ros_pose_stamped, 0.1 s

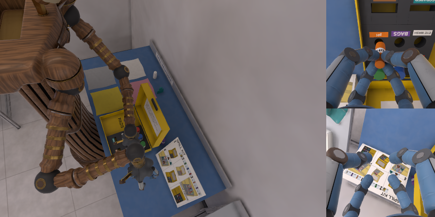R 359 -673 1288, 13 -22 -97, 28 94 -18, 52, tips 0 -36 179, 35 0 178, 0 36 179, -36 0 179. L 329 -368 968, -1 2 -100, -82 58 2, 13, tips 0 15 179, 17 0 178, 1 -18 179, -16 0 179. Base. Camera 289 -859 2392, 21 46 -86, 97 -24 11
right_pose: {position: {x: 0.3591, y: -0.6733, z: 1.2877}, orientation: {x: 0.132, y: 0.983, z: -0.104, w: 0.078}}
right_gripper: {position: 0.0516}
right_thumb: {thumb_x: 0.0000, thumb_y: -0.0357, thumb_z: 0.1789}
right_index: {index_x: 0.0354, index_y: 0.0005, index_z: 0.1785}
right_middle: {middle_x: 0.0003, middle_y: 0.0355, middle_z: 0.1789}
right_ring: {ring_x: -0.0360, ring_y: -0.0003, ring_z: 0.1786}
left_pose: {position: {x: 0.3292, y: -0.3678, z: 0.9675}, orientation: {x: -0.461, y: 0.888, z: 0.010, w: 0.002}}
left_gripper: {position: 0.0134}
left_thumb: {thumb_x: 0.0000, thumb_y: 0.0152, thumb_z: 0.1786}
left_index: {index_x: 0.0171, index_y: 0.0005, index_z: 0.1784}
left_middle: {middle_x: 0.0007, middle_y: -0.0178, middle_z: 0.1791}
left_ring: {ring_x: -0.0161, ring_y: 0.0000, ring_z: 0.1788}
base: {forward: 0.0000, left: 0.0000, turn_left: 0.000}

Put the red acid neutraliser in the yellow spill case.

right_pose: {position: {x: 0.3591, y: -0.6726, z: 1.2881}, orientation: {x: 0.132, y: 0.983, z: -0.104, w: 0.078}}
right_thumb: {thumb_x: 0.0000, thumb_y: -0.0360, thumb_z: 0.1789}
right_index: {index_x: 0.0359, index_y: 0.0005, index_z: 0.1785}
right_middle: {middle_x: 0.0003, middle_y: 0.0354, middle_z: 0.1789}
right_ring: {ring_x: -0.0361, ring_y: -0.0003, ring_z: 0.1786}
left_pose: {position: {x: 0.3324, y: -0.3700, z: 0.9533}, orientation: {x: -0.460, y: 0.888, z: 0.000, w: 0.001}}
left_gripper: {position: 0.0000}
left_thumb: {thumb_x: 0.0000, thumb_y: -0.0005, thumb_z: 0.1695}
left_index: {index_x: -0.0036, index_y: 0.0003, index_z: 0.1657}
left_middle: {middle_x: -0.0001, middle_y: 0.0053, middle_z: 0.1651}
left_ring: {ring_x: 0.0059, ring_y: 0.0008, ring_z: 0.1658}
